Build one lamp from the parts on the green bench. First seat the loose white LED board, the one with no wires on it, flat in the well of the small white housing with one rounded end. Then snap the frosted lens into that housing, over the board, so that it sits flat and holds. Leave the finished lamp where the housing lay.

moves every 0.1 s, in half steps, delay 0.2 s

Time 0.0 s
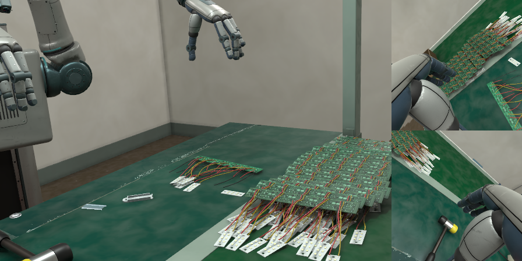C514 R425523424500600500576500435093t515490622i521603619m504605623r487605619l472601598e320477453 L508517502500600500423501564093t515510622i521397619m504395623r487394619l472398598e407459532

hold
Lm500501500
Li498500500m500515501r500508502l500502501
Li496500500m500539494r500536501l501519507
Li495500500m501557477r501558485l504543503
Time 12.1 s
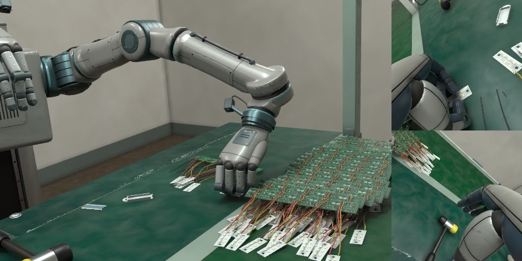C514 R425522424500600500576500435093t515490622i521603619m504605623r487605619l472601598e320477453 L511580448492599506558500581000t517465604i519440604m507464587r492469578l482468570e470508514

Lt501498498i501503498m500502496r500501496l501500497
Ll502501496
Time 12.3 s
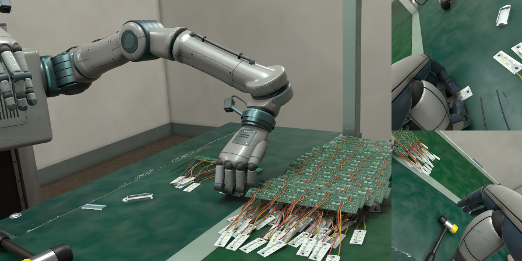C514 R425522424500600500576500435093t515490622i521603619m504605623r487605619l472601598e320477453 L511580448492599506558500581000t517466604i519441604m507464587r492469578l482468570e470508514

Lt501495498i501505498m500502496r500501496
L500498500t500496498m500502496r500501496l502500496
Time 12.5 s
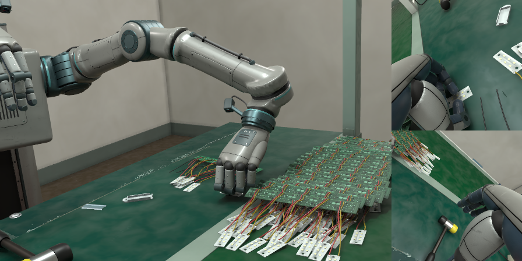C514 R425523424500600500576500435093t515490622i521603619m504605623r487605619l472601598e320477453 L511580448492599506558500581000t518466604i519441604m507465585r492469576l482468569e470508514

L497486500500496500500m500502496r500501496l501500496
L489470501500488500500i500505497m500501496r500501496l501500496
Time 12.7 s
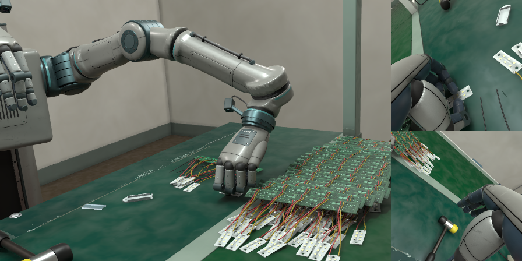C514 R425522424500600500576500435093t515490622i521603619m504605623r487605619l472601598e320477453 L511580448492599506558500581000t518465604i519441605m507466582r492470574l483469566e470508514

L472458502500478500500m500501496r500501496l501500497
L456456502500470500500m500501496r500501496l501500497
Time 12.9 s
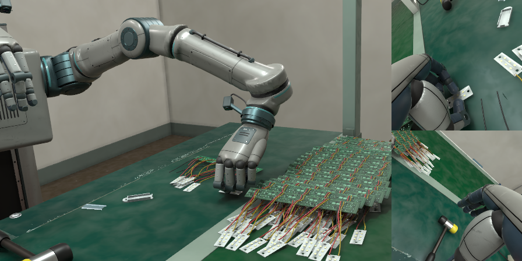C514 R426523424499600500576500435093t515490622i521603619m504605623r487605619l472601598e320477453 L510577449492599506555500584000t518465604i519441605m507468579r492470571l483469563e469503515

L444464505500466500500
L438476505500466500500m500500497r500500497
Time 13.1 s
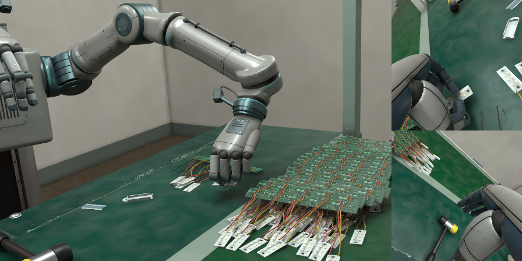C514 R426523424499600500576500435093t515490622i521603619m504605623r487605619l472601598e320477453 L505573449491599505545500589000t518465605i519441605m507468577r492471569l483469561e464493517

L435484505500464500500e439426516
L435490508499464502500e437438512
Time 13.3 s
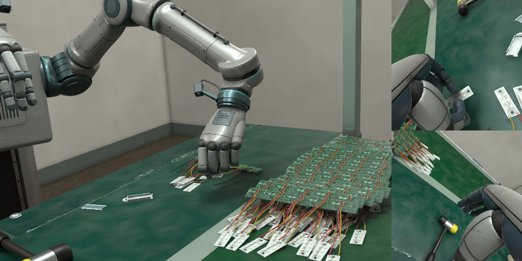C514 R425523424499600500576500435093t515490622i521603619m504605623r487605619l472601598e320477453 L499570449491600503533500595000t518465605i519441605m507468575r492471568l483469559e459483520

L434496507499466502500m500499498r499500497e439446513
L434500507502466501500
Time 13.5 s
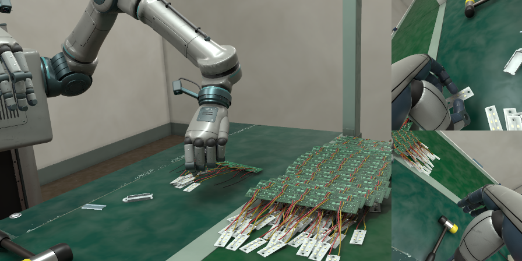C514 R426523424499600500576500435093t515490622i521603619m504605623r487605619l472601598e320477453 L492569450490600501519500598000t518465605i519441605m507468574r492471567l483469559e452476521

L432506505502466501500
L434510507500466500500
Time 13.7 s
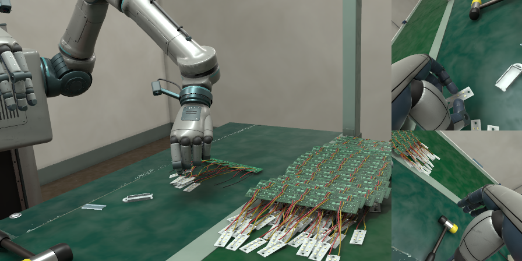C514 R425522424499600500576500435093t515490622i521603619m504605623r487605619l472601598e320477453 L485569451490599500506500600000t518465605i519441605m507467573r492471567l483469559e445471523

L445512506500470500500
L458512503502478501500
